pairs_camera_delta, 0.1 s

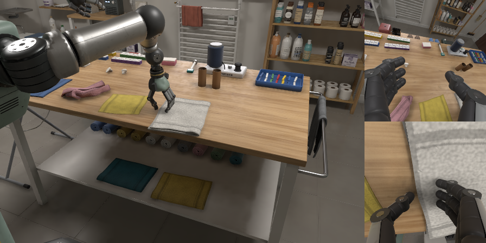R -92 -67 1282, 10 87 48, 95 6 -30, 40, tips 0 -30 145, 23 28 146, 0 28 147, -23 28 147. L -405 -520 1306, 49 12 86, 87 6 -50, 76, tips 0 48 145, 23 -46 147, 0 -46 147, -23 -46 147. Camera 1466, -1 -86 -51

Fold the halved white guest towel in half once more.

R: position x=+0 y=+4 z=+3 thumb thumb_x=+0 thumb_y=+0 thumb_z=+0 index index_x=+0 index_y=+0 index_z=+0 middle middle_x=+0 middle_y=+0 middle_z=+0 ring ring_x=+0 ring_y=-1 ring_z=+0 | L: position x=+0 y=+0 z=+0 grip=-1 thumb thumb_x=+0 thumb_y=+0 thumb_z=+0 index index_x=+0 index_y=+1 index_z=+0 middle middle_x=+0 middle_y=+0 middle_z=+0 ring ring_x=+0 ring_y=+0 ring_z=+0
